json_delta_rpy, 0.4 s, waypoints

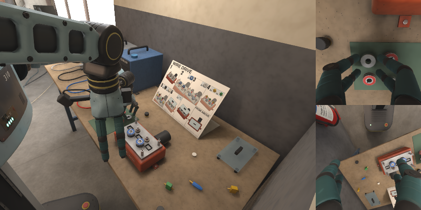R 379 -158 1151, 0 0 -100, 0 100 0, 112, tips 19 -66 131, 19 66 131, -19 66 131, -19 -66 131. L 473 270 858, 0 0 -100, -92 -39 0, 34, tips 19 25 131, 19 -25 131, -19 -24 131, -19 24 131. Base. Camera 388 -466 1456, 27 76 -58, 95 -29 6

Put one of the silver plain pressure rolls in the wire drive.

{"right": {"position": {"x": -0.1, "y": 0.2, "z": 0.0}}, "left": {"position": {"x": 0.0, "y": -0.6, "z": -14.3}, "index": {"index_x": 0.0, "index_y": 0.3, "index_z": -0.1}, "middle": {"middle_x": 0.0, "middle_y": -0.1, "middle_z": -0.1}, "ring": {"ring_x": 0.0, "ring_y": -0.1, "ring_z": -0.1}}}
